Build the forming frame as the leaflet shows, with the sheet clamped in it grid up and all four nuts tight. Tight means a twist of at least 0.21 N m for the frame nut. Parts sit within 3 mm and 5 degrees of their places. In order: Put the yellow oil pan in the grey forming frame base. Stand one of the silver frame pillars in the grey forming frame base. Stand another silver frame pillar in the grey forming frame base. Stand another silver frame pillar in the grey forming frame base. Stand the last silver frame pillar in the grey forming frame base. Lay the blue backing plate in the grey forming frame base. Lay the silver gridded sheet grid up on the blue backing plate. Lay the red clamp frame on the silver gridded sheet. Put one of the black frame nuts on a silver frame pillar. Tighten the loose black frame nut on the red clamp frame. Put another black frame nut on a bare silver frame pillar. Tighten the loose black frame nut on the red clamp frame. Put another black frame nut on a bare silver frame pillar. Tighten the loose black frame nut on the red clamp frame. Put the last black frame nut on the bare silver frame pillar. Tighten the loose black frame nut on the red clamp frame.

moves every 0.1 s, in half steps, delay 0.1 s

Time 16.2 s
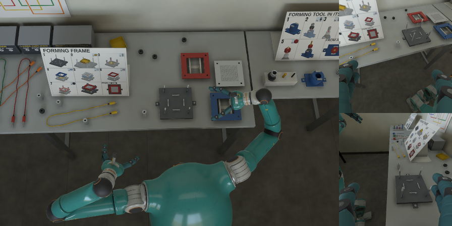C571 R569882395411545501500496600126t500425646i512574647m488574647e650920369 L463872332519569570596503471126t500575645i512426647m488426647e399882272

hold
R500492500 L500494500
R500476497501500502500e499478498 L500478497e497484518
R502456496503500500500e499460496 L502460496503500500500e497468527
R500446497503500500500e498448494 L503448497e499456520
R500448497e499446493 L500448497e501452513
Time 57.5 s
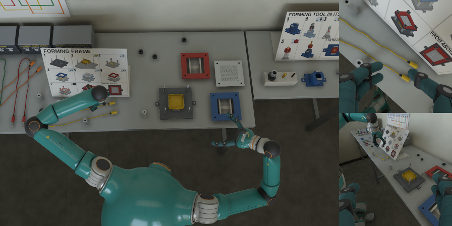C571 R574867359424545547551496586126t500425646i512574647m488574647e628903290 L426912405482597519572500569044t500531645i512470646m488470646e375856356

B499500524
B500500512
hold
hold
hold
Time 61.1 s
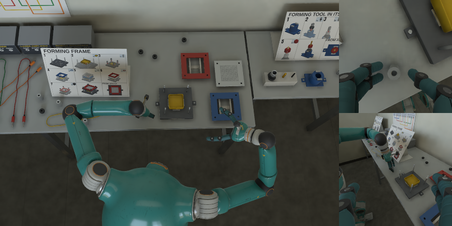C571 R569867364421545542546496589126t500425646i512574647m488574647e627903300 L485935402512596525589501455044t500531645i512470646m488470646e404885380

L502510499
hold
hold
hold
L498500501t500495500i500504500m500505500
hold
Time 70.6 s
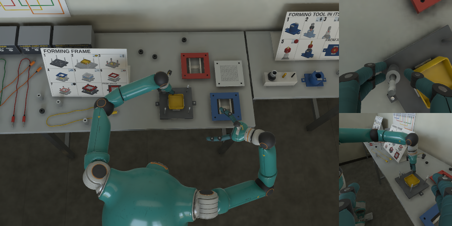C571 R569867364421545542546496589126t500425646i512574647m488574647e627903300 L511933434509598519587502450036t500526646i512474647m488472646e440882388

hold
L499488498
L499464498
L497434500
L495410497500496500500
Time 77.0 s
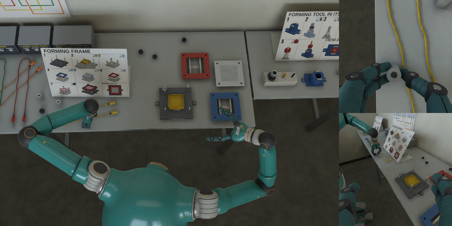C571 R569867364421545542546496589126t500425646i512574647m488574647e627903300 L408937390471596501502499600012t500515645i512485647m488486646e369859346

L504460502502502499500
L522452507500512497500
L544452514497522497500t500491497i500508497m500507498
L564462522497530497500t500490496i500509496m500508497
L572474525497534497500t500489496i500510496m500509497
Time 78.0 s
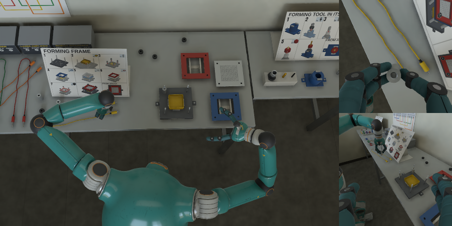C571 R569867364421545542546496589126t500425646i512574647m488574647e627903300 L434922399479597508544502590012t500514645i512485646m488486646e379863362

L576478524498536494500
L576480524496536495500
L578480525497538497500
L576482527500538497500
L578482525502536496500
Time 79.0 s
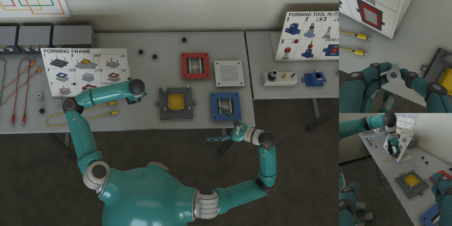C571 R569867364421545542546496589126t500425646i512574647m488574647e627903300 L477912413493599515592500539012t500514645i512485646m488486646e411868383

L576488524503538497500
L578490525503538497500
L578490525504536499500
L576492524506536498500
L576492524506536498500
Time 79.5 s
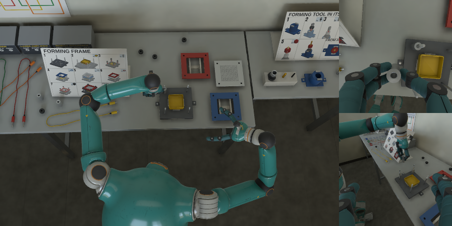C571 R569867364421545542546496589126t500425646i512574647m488574647e627903300 L498909420500598519600499505012t500514645i512485646m488486646e429867388

L576492524506538498500
L578494523507538499500
L579494524507536499500
L578494525506536498500
L576492524506538498500
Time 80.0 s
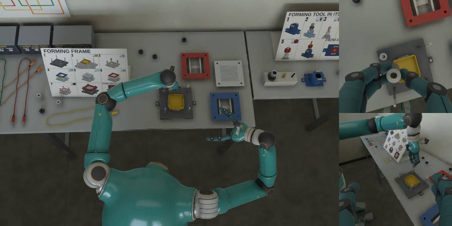C571 R569867364421545542546496589126t500425646i512574647m488574647e627903300 L519908428508597522595499470012t500514645i512485646m488486646e447865388

L576494524506536498500
L572494522506534498500
L562496520506530498500
L543504513504520499500
L522510507503510500500m500509496
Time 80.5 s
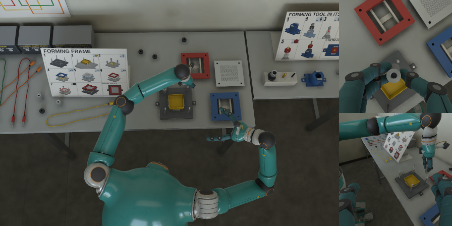C571 R569867364421545542546496589126t500425646i512574647m488574647e627903300 L539906434516596522581500441012t500514645i512485646m488486646e467863384

L505510503
L501502502502502499500
hold
hold
L500506500497498503500
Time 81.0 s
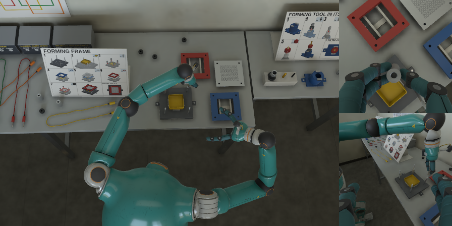C571 R569867364421545542546496589126t500425646i512574647m488574647e627903300 L542908435518596523577501437011t500514645i512485646m488486646e470864382

L500512500495498507500
L500514497494500508500
L500514497495500507500
L500512500
L500510500
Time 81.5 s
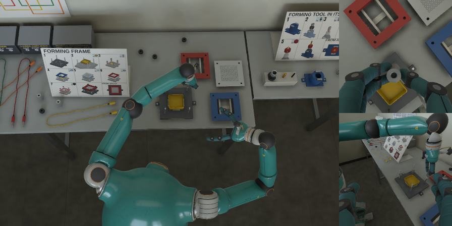C571 R569867364421545542546496589126t500425646i512574647m488574647e627903300 L542911435513597519578502437011t500514645i512485646m488487646e475864380

L500510500
L500508500
hold
hold
L500520500
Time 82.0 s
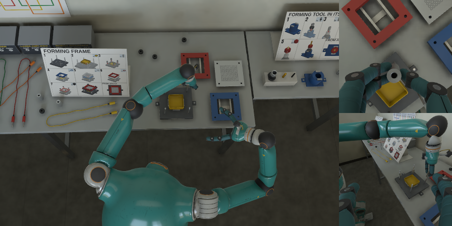C571 R569867364421545542546496589126t500425646i512574647m488574647e627903300 L542913435512597519578502437011t500514645i512485646m488486646e475865380

L500542500
L502558499
L502562499
L502562499
L502552499
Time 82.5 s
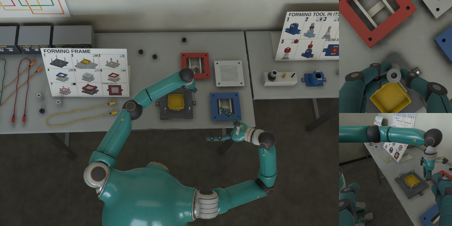C571 R569867364421545542546496589126t500425646i512574647m488574647e627903300 L542924435512597519578503437011t500514645i512485646m488486646e474872381

L502536499
L502522499
L502508499
hold
hold
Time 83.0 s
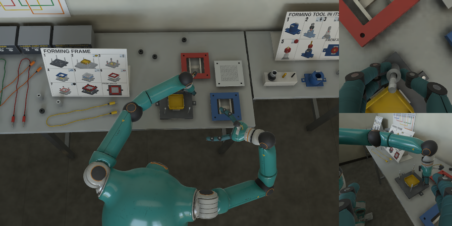C571 R569867364421545542546496589126t500425646i512574647m488574647e627903300 L542933435512597519578503437011t500514645i512485646m488486646e474876381

Lt500494498i500505498m500505498
Lt500501500i500501500m500501500
Lt500502500i500499500m500499500
Lt500503500i500498500m500497500
Lt500503500i500497500m500496500
Lt500508500i500492500m500492500
Lt500513500i500485499m500486500
L498500501500498500500i500488499m500489500
Lt500508500i500494500
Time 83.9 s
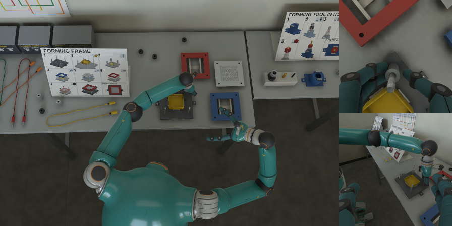C571 R569867364421545542546496589126t500425646i512574647m488574647e627903300 L542933435512597519578503437030t500523645i512476647m488477646e474876381

hold
L500486500
L500462500
L499434498
L493410495
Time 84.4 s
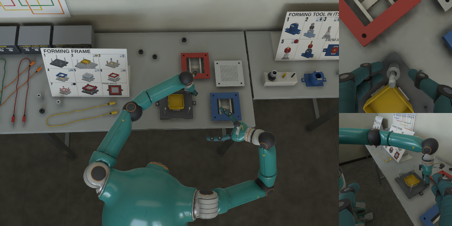C571 R569867364421545542546496589126t500425646i512574647m488574647e627903300 L542930435512597519578503438044t500531645i512470647m488470646e474874381

L478414484498496501500
L459440464498492501500
L440464452500488503500
L426478442500484503500
L420486435498482501500
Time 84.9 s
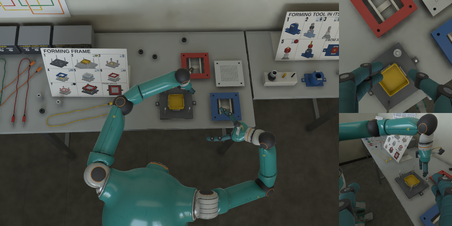C571 R569867364421545542546496589126t500425646i512574647m488574647e627903300 L534911428511597520582503442044t500531645i512470647m488470646e461865386

L414492434498482501500
L411494440498480501500
L407496448498480501500
L403500455498480501500
L398504464500478503500
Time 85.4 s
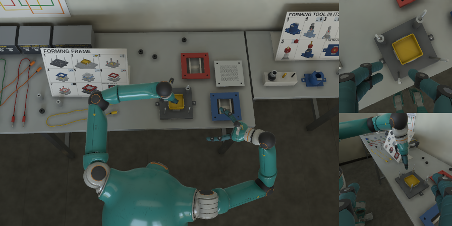C571 R569867364421545542546496589126t500425646i512574647m488574647e627903300 L511908411507597522590503457044t500531645i512470647m488470646e434865388

L395504474501478502500
L395506483500478500500
L395508485500478500500
L394508488501478502500
L397508488501478502500
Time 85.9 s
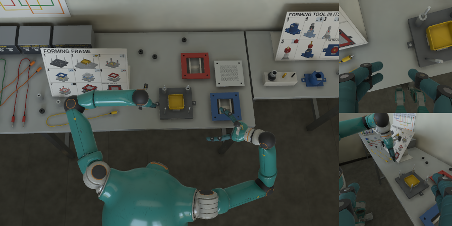C571 R569867364421545542546496589126t500425646i512574647m488574647e627903300 L482910404503597524597503477044t500531645i512470647m488470646e408865382

L394508488500478500500
L394506488500478500500
L396506487501478502500
L397508488501478502500
L397508488501478502500
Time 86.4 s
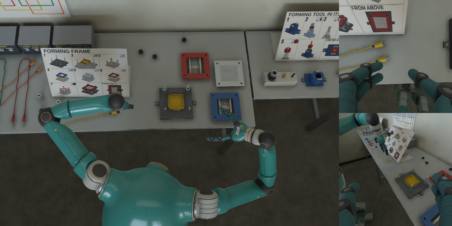C571 R569867364421545542546496589126t500425646i512574647m488574647e627903300 L453911400497597526600503498044t500531645i512470647m488470646e383861366

L397508488500478500500
L394508488500478500500
L396508490501480502500
L397508497503478500500
L399512506502478499500
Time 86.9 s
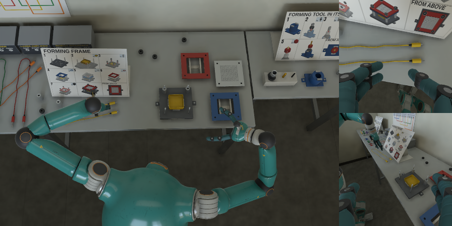C571 R569867364421545542546496589126t500425646i512574647m488574647e627903300 L424913397492596526598504518044t500531645i512470647m488470646e368850340

L398514514503480500500
L399516524503480500500
L403518534503480500500
L405520540504482499500e496502490
L407520546504482499500
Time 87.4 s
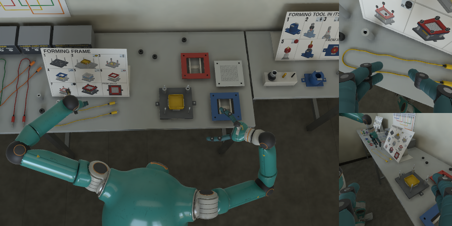C571 R569867363421545542546496589126t500425646i512574647m488574647e627903300 L396917401487596526593503537044t500531645i512470647m488470646e366842325

L410520549504482499500
L417524545503484500500
L431524539504488502500
L462526523504492502500
L488524508
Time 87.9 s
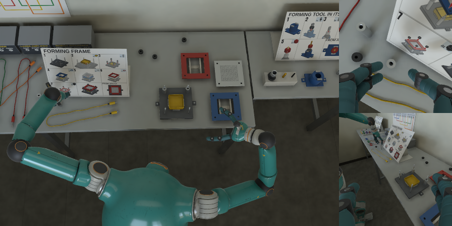C571 R569867364421545542546496589126t500425646i512574647m488574647e627903300 L372923413484595527586501551044t500531645i512470647m488470646e365845328

L498514501
hold
hold
L502502499
L502514499
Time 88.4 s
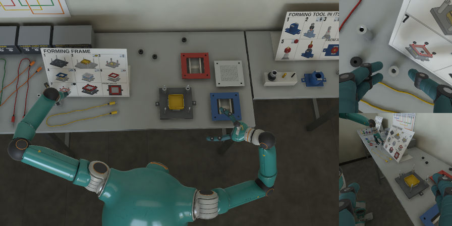C571 R569867364421545542546496589126t500425646i512574647m488574647e627903300 L370926414483594528586500552044t500531645i512470647m488470646e365846330

L500526500
L500534500499500498500
L500536497
L502534499
L502528499
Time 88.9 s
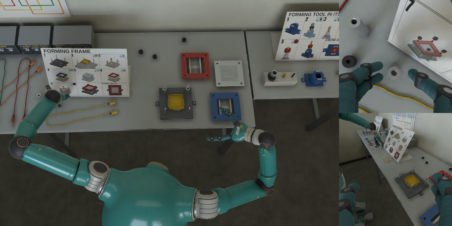C571 R569867364421545542546496589126t500425646i512574647m488574647e627903300 L370934414483595527586500552044t500531645i512470647m488470646e365848332

L500516500
hold
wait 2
Lt500496500i500505500m500505500
hold
Lt500496500i500505500
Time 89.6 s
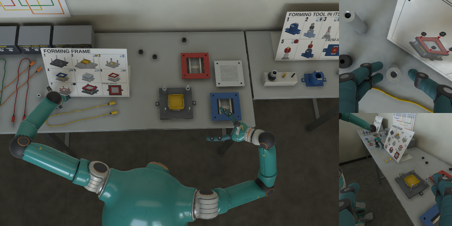C571 R569867364421545542546496589126t500425646i512574647m488574647e627903300 L370937414483595527586500552043t500531645i512471647m488471646e365849333

Lt500496500i500505500m500505500
Lt500496500i500505500m500505500
Lt500496500i500505500
Lt500496500i500505500m500504500
Lt500496500i500505500m500504500
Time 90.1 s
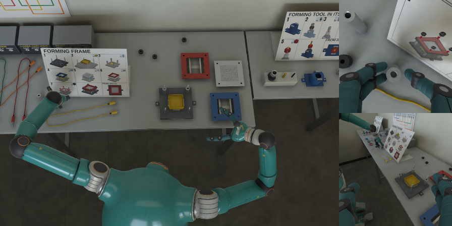C571 R569867364421545542546496589126t500425646i512574647m488574647e627903300 L370937414483595527586500552029t500524645i512478647m488478646e365849333

Lt500496500i500505500m500504500
Lt500496500i500505500m500504500
Lt500496500i500501500m500504500
Lt500496500m500504500
Lt500496500m500504500
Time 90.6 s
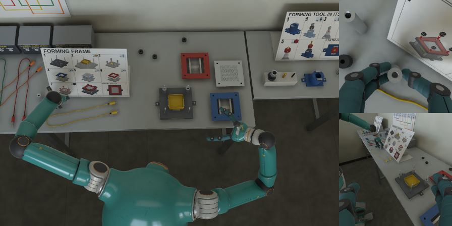C571 R569867364421545542546496589126t500425646i512574647m488574647e627903300 L370937414483595527586500552017t500518645i512484647m488484646e365849333

Lt500501500m500505500
Lt500497499i500504499m500503499
Lt500493497i500507498m500505498
Lt500490496i500508497m500505497
Li500506498
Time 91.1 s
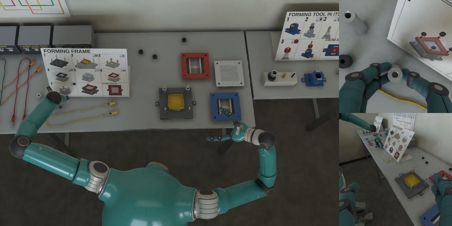C571 R569867364421545542546496589126t500425646i512574647m488574647e627903300 L370937414483595527586500552013t500516645i512485646m488487646e365849333

Li500506498m500506498
L500500500t500492497
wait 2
L500480500
L504462499498502501500
L527452498498508501500
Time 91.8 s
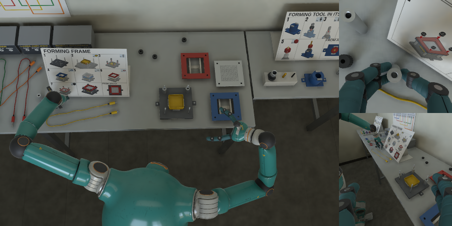C571 R569867364421545542546496589126t500425646i512574647m488574647e627903300 L370936414483595527586500552013t500516645i512485646m488487646e365849332

L556456494500514500500t500491497i500507497m500507497
L580466491500520500500t500490497i500508497m500508497
L594478490500524500500t500489496i500509497m500509497
L600484490500526500500
L600484490500524500500
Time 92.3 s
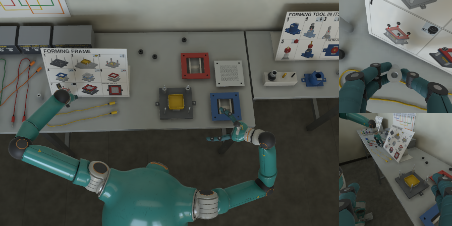C571 R569867364421545542546496589126t500425646i512574647m488574647e627903300 L387926412487595529592501539012t500515645i512486646m488487646e366847331

L600484490500524500500t500489495
L600484490500526500500
L600484490500526500500
L600482490499524498500
L600484490499524498500e520526554
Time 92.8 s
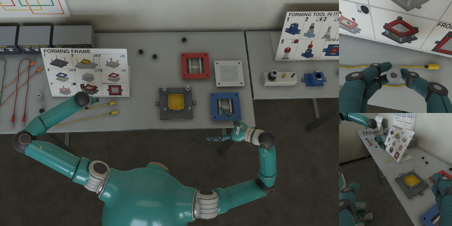C571 R569867364421545542546496589126t500425646i512574647m488574647e627903300 L415922410494595532599501516012t500515645i512485646m488487646e367852340

L600484490500526500500e527524559
L600482490500526500500e534524563
L600484490500526500500e541524565
L600484490500526500500
L600484490499524498500
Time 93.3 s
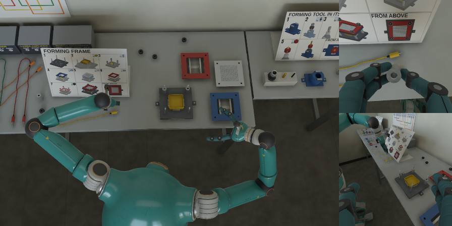C571 R569867364421545542546496589126t500425646i512574647m488574647e627903300 L443918408502595532600501492012t500515645i512485646m488487646e376859357

L601484492499524498500
L601484492500526500500
L600484490502526499500
L600484490502524499500
L600484490500524500500
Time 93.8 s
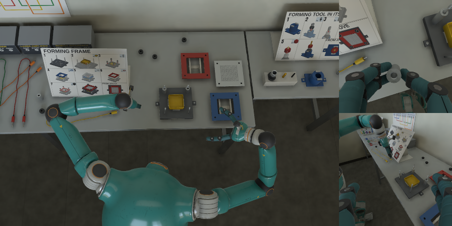C571 R569867364421545542546496589126t500425646i512574647m488574647e627903300 L472913405509595530595501468012t500515645i512485646m488487646e394865374

L601484492500526500500e586498542
L601484492500526500500e585494534
L600482490500524497500
L593486491499522498500
L581488493500520500500
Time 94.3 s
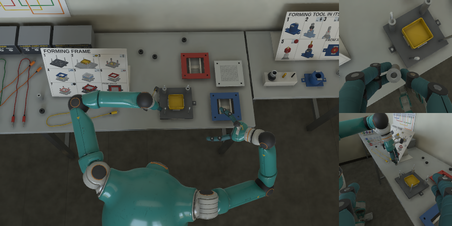C571 R569867364421545542546496589126t500425646i512574647m488574647e627903300 L500909403516595527585501447012t500515645i512485646m488487646e417866385

L554498495502514499500t500490496i500510496m500510496
L526508496502508499500
L507508499
hold
L500500500
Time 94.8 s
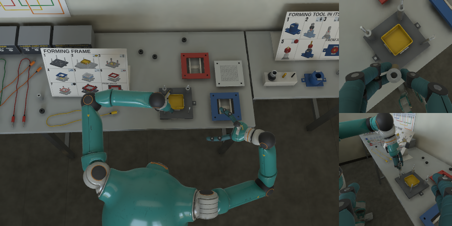C571 R569867364421545542546496589126t500425646i512574647m488574647e627903300 L513909402519595525578501438012t500515645i512486646m488487646e429866388

hold
hold
L499504498495498504500
L498508501492496507500
L500512500495498507500
L500514500498500504500
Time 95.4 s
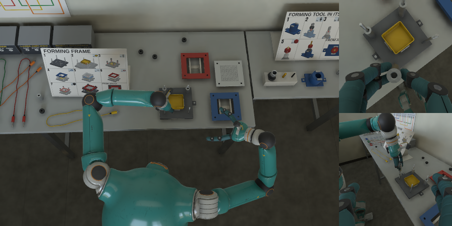C571 R569867364421545542546496589126t500425646i512574647m488574647e627903300 L512911402515596522580501439012t500515645i512486646m488487646e430866388

L500512500498500501500
L500510500
hold
hold
hold
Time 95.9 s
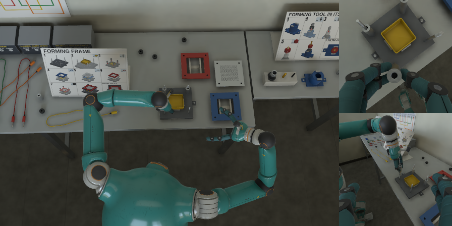C571 R569867364421545542546496589126t500425646i512574647m488574647e627903300 L512913402514597521579502439012t500515645i512486646m488487646e431868388

hold
L500518500
L500540500
L502558499
L502564499
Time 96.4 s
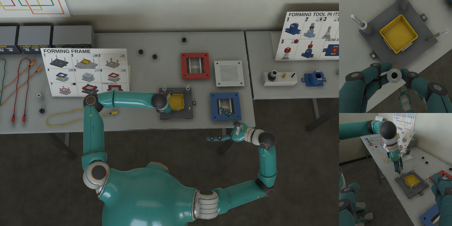C571 R569867364421545542546496589126t500425646i512574647m488574647e627903300 L512919402514597521579502439012t500515645i512486646m488487646e430870388

L502562499
L502552499
L502534499
L502520499
L502508499
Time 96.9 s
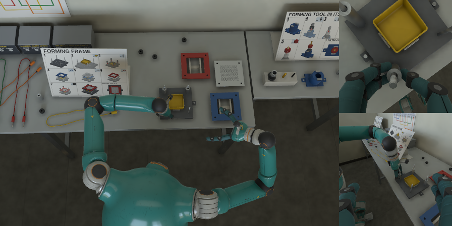C571 R569867364421545542546496589126t500425646i512574647m488574647e627903300 L512933402514597521579502439012t500515645i512486646m488487646e430878388

L502502499
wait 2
L502500499t500495498i500505498m500505498
Lt500501500i500501500m500501500
Lt500502500i500499500m500499500
Lt500503500i500498500m500497500
Lt500504500i500497500m500496500
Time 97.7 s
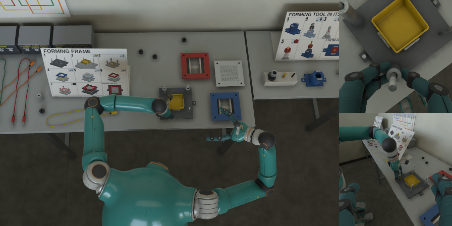C571 R569867364421545542546496589126t500425646i512574647m488574647e627903300 L512934402514597521579502439015t500517645i512484647m488485647e430879388

Lt500508500i500492499m500491499
Lt500512500i500486499m500484499
Li500488500m500488500
Li500493500
Lt500503500
